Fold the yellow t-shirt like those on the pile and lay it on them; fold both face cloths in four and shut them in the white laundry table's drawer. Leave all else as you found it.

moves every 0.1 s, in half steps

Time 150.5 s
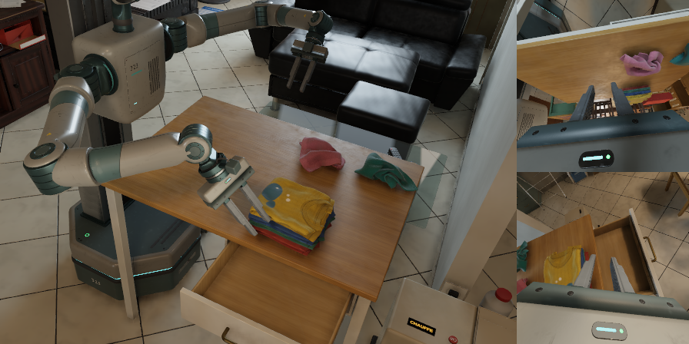C538 R512701454557581491435539435036e392670461 L545702632468571437589500455040e513673739

R496478578495468525500
R495482574495468525500
R495482574495468525500
R496486576495468525500
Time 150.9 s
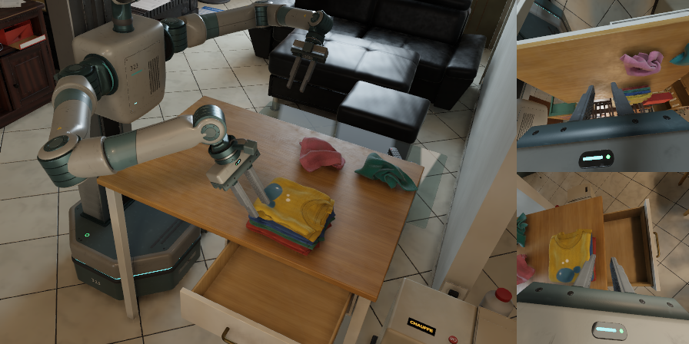C538 R512698467547588498442529423036e400666463 L545702632468571437589500455040e513673739

R500484578494468526500
R503486578493468525500
R510486578493468525500e573458532
R516488576494468523500e578458536
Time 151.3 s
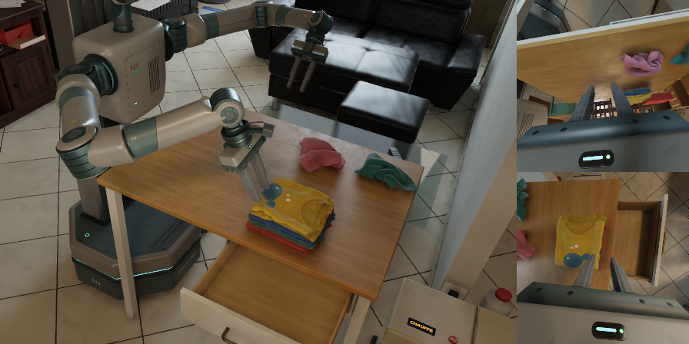C538 R512696479534594502454519413036e409661467 L545702632468571437589500455040e513673739

R525492575494472523500e583460542
R532496575495476521500
R535502583495480518500
R535506593495484513500
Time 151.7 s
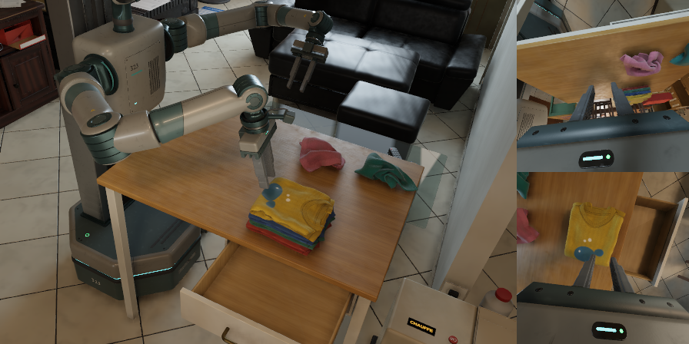C538 R517696491522597503465511407036e422656474 L545702632468571437589500455040e513673739

R540510601495486511500
R547512606495488511500
R554516606495488511500
R557518607495488511500
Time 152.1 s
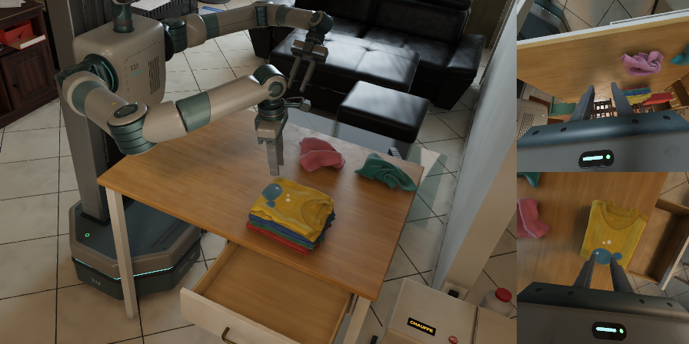C538 R525698507516599502471506404036e435654482 L545702632468571437589500455040e513673739

R556524605495488511500
R554528606495488511500
R553530605497488509500
R553530605497488509500
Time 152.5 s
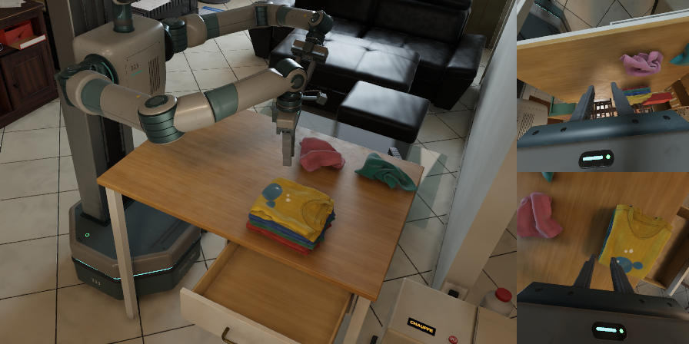C538 R534702524509600500478502403036e450654495 L545702632468571437589500455040e513673739

R557532604497488507500
R560536604499490506500
R564540607499490506500
R566544605501492504500
